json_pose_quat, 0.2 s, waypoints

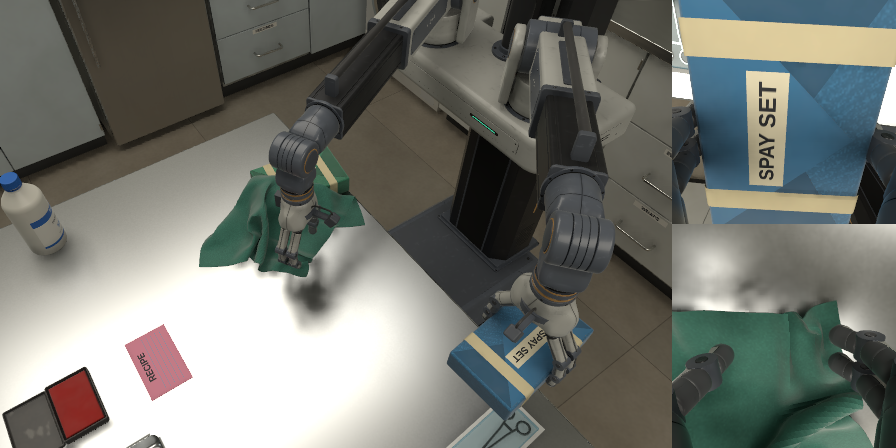R 634 129 918, 0 0 -100, 86 50 0, 71, tips 0 -47 146, 12 41 146, -12 42 147. L 511 561 1051, 0 0 -100, 9 -100 0, 109, tips 0 65 146, 12 -61 148, -12 -61 148. Camera 963 734 1810, -36 -53 -77, -82 57 0
{"right": {"position": [0.634, 0.129, 0.918], "rotation": [0.001, -0.499, -0.867, 0.000], "gripper": 0.071, "thumb": [0.000, -0.047, 0.146], "index": [0.012, 0.041, 0.146], "middle": [-0.012, 0.042, 0.147]}, "left": {"position": [0.511, 0.561, 1.051], "rotation": [0.000, -0.999, -0.045, -0.001], "gripper": 0.109, "thumb": [0.000, 0.065, 0.146], "index": [0.012, -0.061, 0.148], "middle": [-0.012, -0.061, 0.148]}}

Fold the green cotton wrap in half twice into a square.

{"right": {"gripper": 0.066, "thumb": [0.000, -0.048, 0.146], "index": [0.012, 0.037, 0.146], "middle": [-0.012, 0.038, 0.147]}, "left": {"position": [0.511, 0.561, 1.053], "gripper": 0.093, "thumb": [0.000, 0.052, 0.149], "index": [0.012, -0.049, 0.149], "middle": [-0.012, -0.048, 0.149]}}
